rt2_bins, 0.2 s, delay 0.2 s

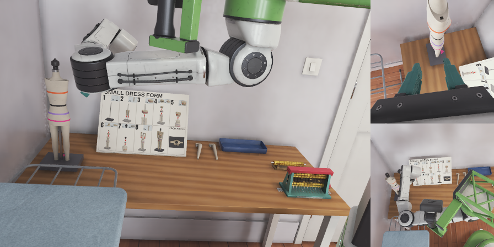R 899 34 349, 52 29 -81, 57 -82 6, 46. Base. Camera 48 711 683, 48 -79 -38, -82 -56 10

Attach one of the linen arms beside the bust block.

0 117 86 102 115 101 102 130 128 128 128
